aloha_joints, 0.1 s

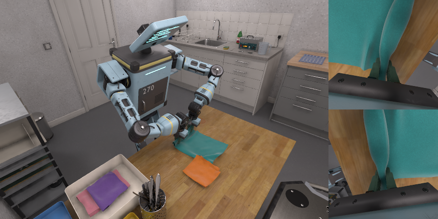R joints 69 14 -95 97 64 -84 -12, 305 -9 785, -14 -2 -99, 98 15 -15, 15. L joints 90 34 -122 114 70 -60 5, 291 153 784, -15 -2 -99, -98 -15 15, 18. Torso joints 495. Base. Camera 917 -710 1651, -61 58 -54, 71 70 -4
[1.565, 0.594, -2.131, 1.995, 1.219, -1.043, 0.093, 0.16, 1.211, 0.245, -1.664, 1.698, 1.110, -1.462, -0.214, 0.13, 0.495, 0.000, 0.000, 0.000]

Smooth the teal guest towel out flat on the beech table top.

[1.578, 0.591, -2.114, 1.901, 1.485, -1.038, -0.118, 0.15, 1.213, 0.213, -1.617, 1.582, 1.281, -1.514, -0.326, 0.11, 0.495, 0.000, 0.000, 0.000]
